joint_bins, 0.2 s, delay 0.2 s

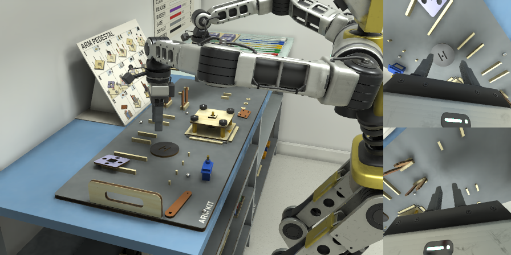R joints 109 29 -121 70 -66 77 46, 553 -218 103, 0 0 -100, -23 -97 0, 25. L joints 100 26 -106 71 -82 86 -106, 545 175 96, 0 10 -100, 51 -85 -8, 65. Torso joints 360. Base. Camera 97 1110 588, 31 -84 -44, -94 -35 1

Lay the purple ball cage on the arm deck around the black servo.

128 128 128 128 128 128 128 58 122 124 124 99 125 127 159 185 128 128 128 128
